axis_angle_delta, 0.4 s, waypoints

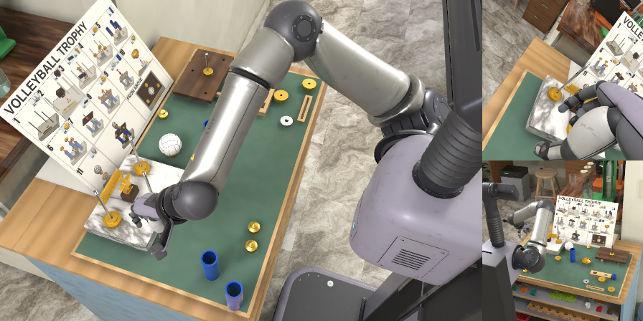R 483 126 151, 5 17 -98, 96 -28 0, 30, tips 13 10 104, 13 68 105, 5 36 62, -8 33 56. Base. Camera 207 372 866, 19 -53 -83, -94 -33 -1

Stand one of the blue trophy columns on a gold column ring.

position: -5.4 -0.3 -0.7; rotation: -0.16 0.02 0.99 29.3; gripper: 3.0; thumb: 0.0 0.1 0.0; index: 0.0 0.0 0.0; middle: 0.0 0.0 0.0; ring: 0.0 0.0 -0.1
base: 0.0 0.0 0.0
